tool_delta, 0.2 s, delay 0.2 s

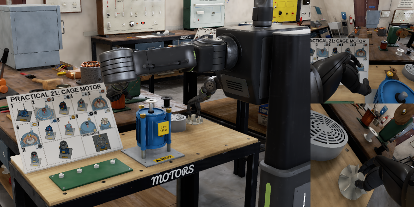R 194 618 1972, 0 100 0, -81 0 58, 17, tips 13 23 104, 20 53 105, 6 52 106, -8 34 54, -18 33 49. L -125 406 1522, 37 76 53, 81 0 -58, 22, tips 14 -15 91, 13 -64 91, 5 -37 62, -9 -33 55, -18 -33 50. Base. Camera 1412, 0 27 96, 100 1 0

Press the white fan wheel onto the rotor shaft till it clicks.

R500499489500500500485t501515495i499492498m499491497r500500497l501500497 L500500500500500500499t500500500i500500500m500500499r500500500l501500499 B500500500
